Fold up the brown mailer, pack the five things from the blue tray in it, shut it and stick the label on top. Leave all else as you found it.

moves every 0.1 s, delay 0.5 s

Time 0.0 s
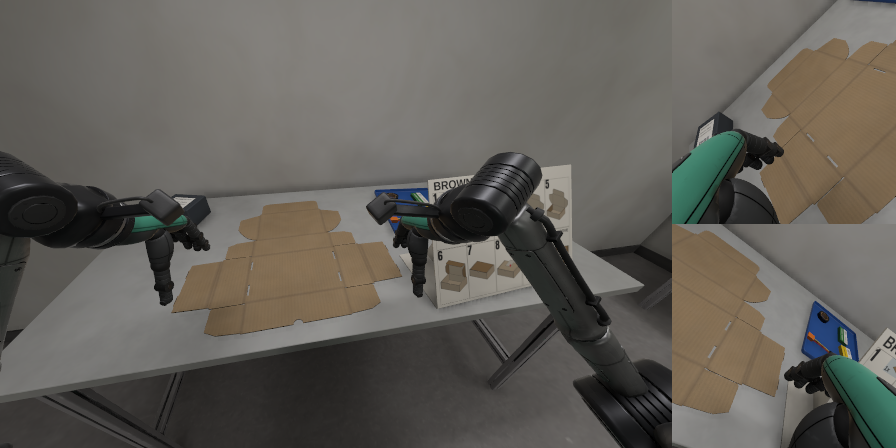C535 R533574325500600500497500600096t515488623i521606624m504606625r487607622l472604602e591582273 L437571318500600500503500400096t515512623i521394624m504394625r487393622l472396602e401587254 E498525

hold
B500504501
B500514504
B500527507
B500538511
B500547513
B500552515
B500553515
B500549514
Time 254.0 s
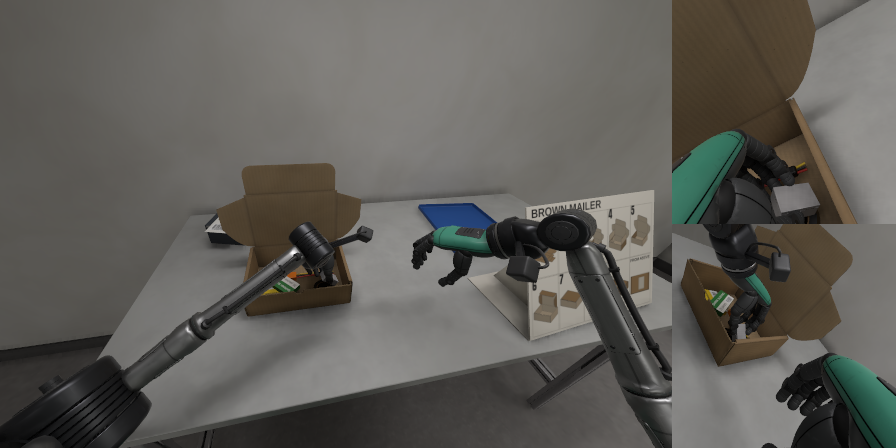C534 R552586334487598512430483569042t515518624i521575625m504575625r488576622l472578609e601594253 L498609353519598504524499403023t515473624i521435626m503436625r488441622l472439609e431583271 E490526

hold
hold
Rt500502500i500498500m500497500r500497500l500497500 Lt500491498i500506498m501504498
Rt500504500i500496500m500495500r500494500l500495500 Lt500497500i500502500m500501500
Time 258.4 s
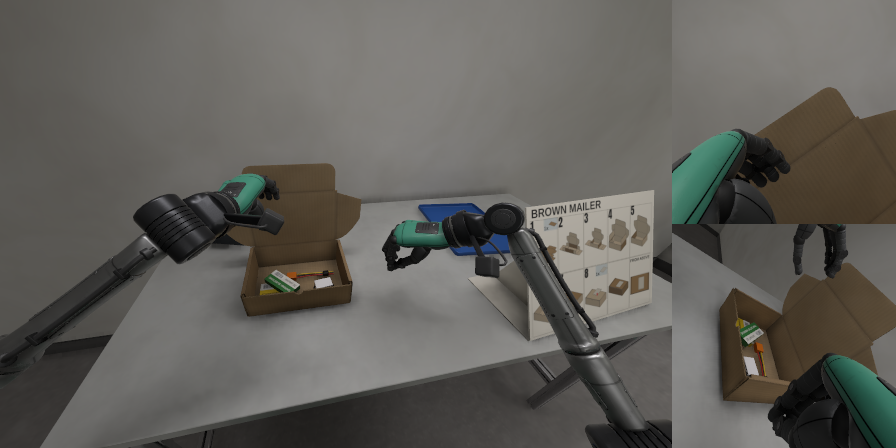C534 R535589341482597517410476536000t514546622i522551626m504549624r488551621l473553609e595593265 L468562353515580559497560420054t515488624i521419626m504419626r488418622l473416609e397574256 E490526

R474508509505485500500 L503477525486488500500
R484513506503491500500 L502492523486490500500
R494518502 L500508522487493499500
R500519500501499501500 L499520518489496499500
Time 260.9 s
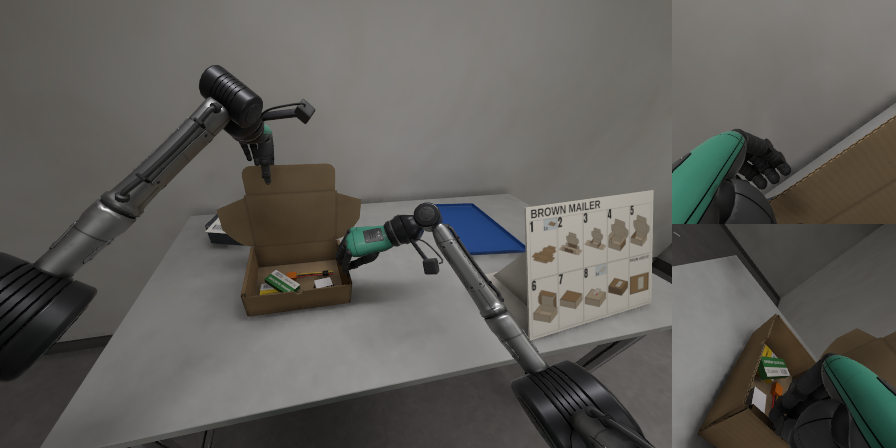C534 R510601350470593522405473482000t514547622i521553626m504549626r488548622l472550609e581592279 L462550378496597525517525405047t515484624i521422626m504423626r488422622l473420609e422551284 E490526

Rt502505499i499492497m501495499r500496500l500496500 Lt500496500i500507500m500506500r500505500l500505500
Rt502501500i499494498m501496499 Lt500495500i500507500m500506500r500505500l500505500
Lt500495500i500507500m500506500r500505500l500505500
Rm500498499r500503500l501503500 Lt500495500i500507500m500506500r500505500l500505500
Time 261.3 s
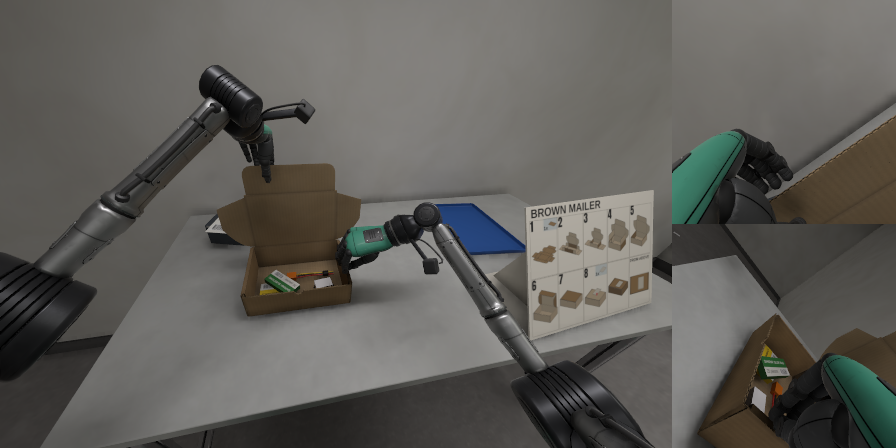C534 R510601350470593522405473482000t514547622i521553626m504550625r488551622l472553609e581592279 L462550378496597525517525405035t515479624i521429626m504429626r488428622l472425609e422551283 E490526

Rt502503499i499493497 Lt500495500i500507500m500506500r500505500l500505500
Rt502504499i499492497m500498498r500503500l500503500 Lt500495500i500507500m500506500r500506500l500505500
Rt502505498 Lt500495500i500506500m500506500r500506500l500505500
Rt502506498i498491497m500497498 Lt500495500m500505500r500506500l500506500
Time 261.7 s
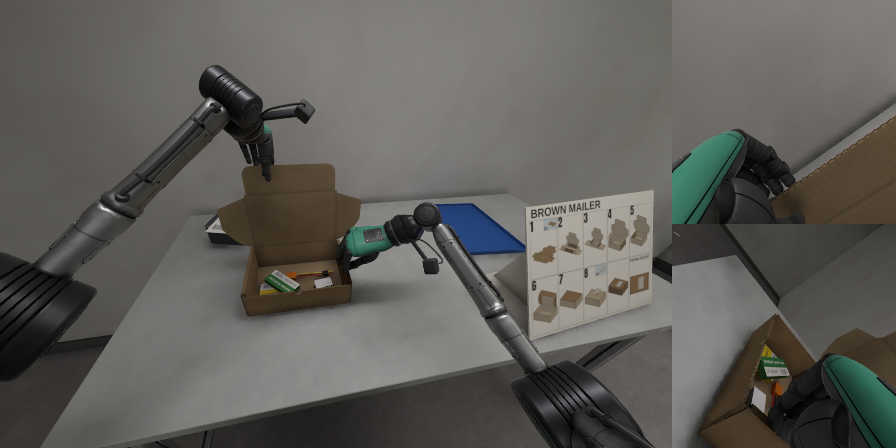C534 R510601350470593522405473482000t514547622i522553626m504550625r487549622l472551610e581592279 L462550378496597525517525405025t515475625i521436626m504436626r488433622l472431609e422551283 E490526

Rt502507497 Lt500494500i500503499r500506500l500506500
Rt502503499i499492497m501495499r500496500l500496500 Lt500498499i500504499m500501499r500507500l500507500
Rt502502500i499493497m501495499 Lt501491497i500506498m501502499r500507500l501508500
Rt502501500 Lt501485494i499509497m501503498
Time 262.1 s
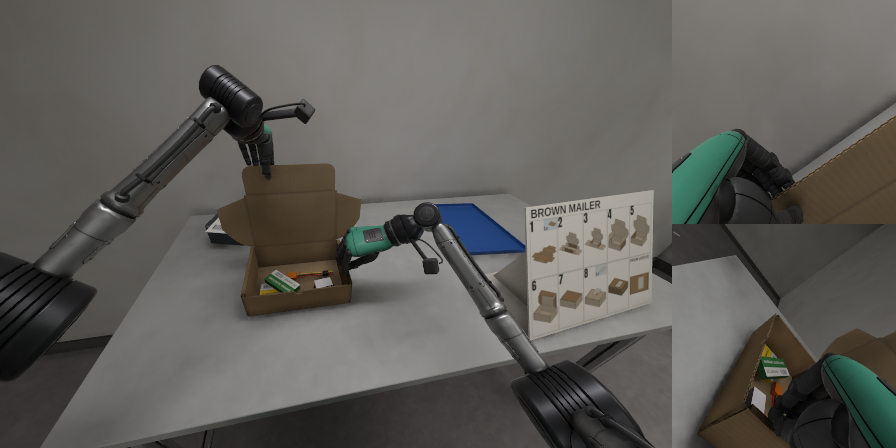C534 R510601350470593522405473482000t514547622i522553626m504550626r488551622l473553609e581592279 L462550378496597525517525405009t515469625i521445626m504444626r488440622l472438609e422551284 E490526

Ri499494498m500499499r500503500l501503500 Lt502481493i499509496m500504498r500503498l501502499
Rt502503499i500493497m500498498 Lt502481493m500503498r501504498l501503499
Rt502504499i500492497l500503500 L500500499504500501500i499507497m500502499l501502499
Rt502505498i499491497 L502501495509500502500t502482494r501503499e487509493
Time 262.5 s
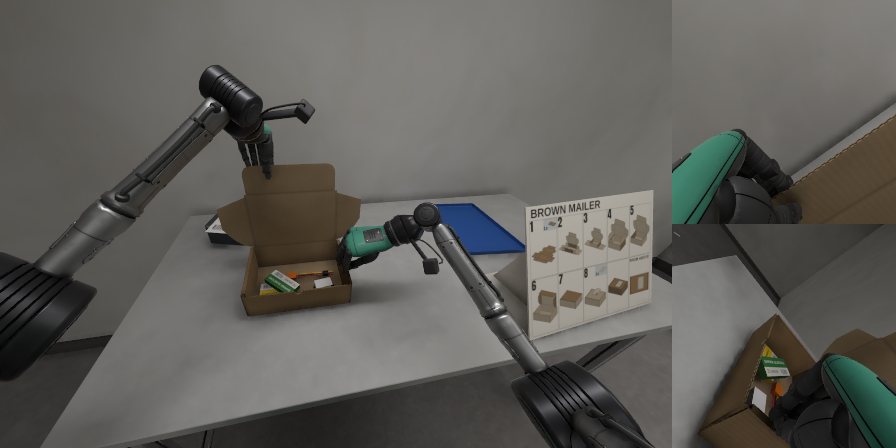C534 R510601350470593522405473482000t513547622i521553626m504550625r487550622l472552609e581592279 L462549378496597525517525405002t515466625i521450626m504449626r488448622l472445609e422551284 E490526

Rt502505498 L503502490514499502500
Rm501494498r500496500l500497500 L503504487518499502500
Rt502501500i499494498m501496499l500496500 L503507486519500503500
L503511487519500503500
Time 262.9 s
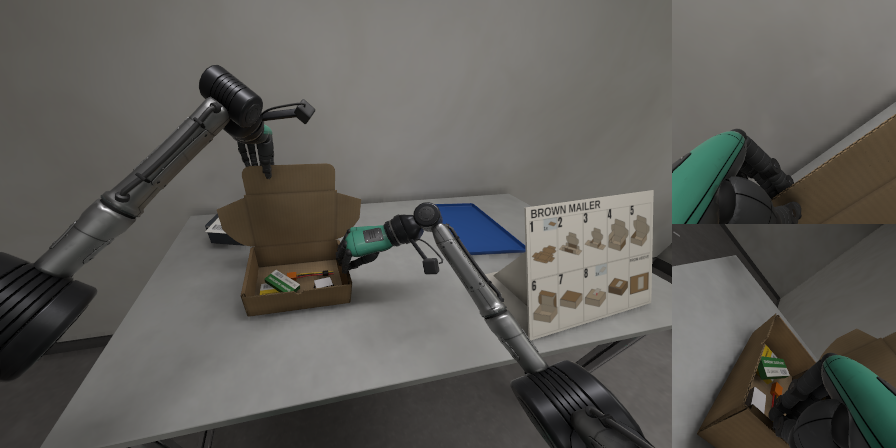C534 R510601350470593522405473482000t514547622i521553626m504550626r487550622l473552609e581592279 L462550378496597525517525405000t515465624i521452625m504451624r487451622l472448610e422551284 E490526

Rm500499499r500503499l500501500 L503515488519499503500
Rt502503499i499493497m500498498l500504500 L503518488518499503500
Rt502504499 L502523492518499503500
Rt503505498i499492497 L501528499519499503500t502484494m500504498r501505497l503504498e492522482
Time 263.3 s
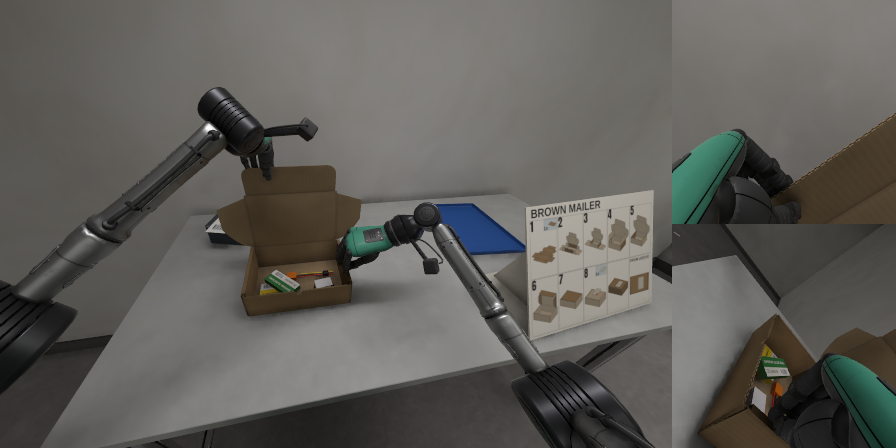C534 R511601350470593522405473482000t514547622i522552626m504550625r487550622l472552609e581592279 L462550375492590543516543411000t515465624i521452625m504451624r487451622l471448610e416557279 E490526

Rt503506498m500497498 L500532505519499503500i499511496r501505498l501503499
Rt503507498i499491497m500496498 L500533509518500503500
Rt502501500i499494498m500495499r500496500l500496500 L499536513518500503500
L497540519519500503500
